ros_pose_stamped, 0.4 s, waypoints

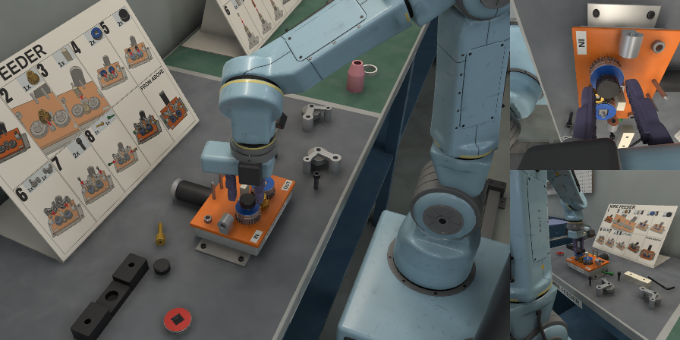R 336 205 92, 0 0 -100, 97 24 0, 32. Camera 63 773 698, 33 -68 -66, -91 -41 -3
pose: {position: {x: 0.3364, y: 0.2050, z: 0.0921}, orientation: {x: -0.615, y: -0.788, z: 0.000, w: 0.000}}
gripper: {position: 0.0315}

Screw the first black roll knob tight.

pose: {position: {x: 0.3424, y: 0.1967, z: 0.0901}, orientation: {x: -0.291, y: -0.957, z: 0.000, w: 0.000}}
